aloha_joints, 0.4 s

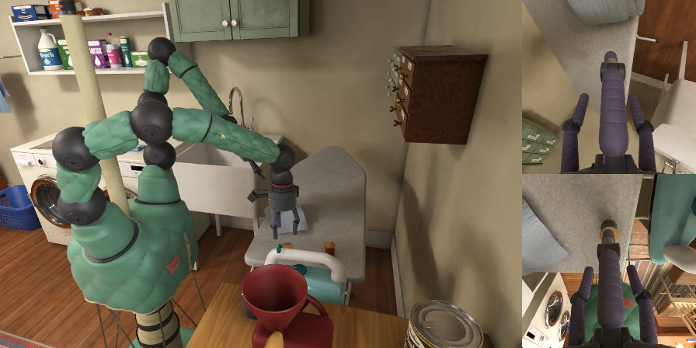R joints -26 25 46 60 -20 60 3, 536 56 975, -1 0 -100, 57 -82 0, 60. L joints 20 -9 7 144 74 -19 -170, 387 373 1025, 50 25 -83, -74 -38 -56, 70. Torso joints 229. Camera 737 -728 1544, -29 86 -42, 95 30 -5
[0.357, -0.165, 0.113, 2.521, 1.298, -0.333, -2.968, 0.69, -0.455, 0.442, 0.795, 1.042, -0.357, 1.047, 0.052, 0.59, 0.229]

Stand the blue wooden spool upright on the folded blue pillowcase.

[0.357, -0.164, 0.113, 2.520, 1.299, -0.334, -2.969, 0.69, -0.436, 0.497, 0.798, 1.013, -0.371, 1.011, 0.050, 0.59, 0.229]
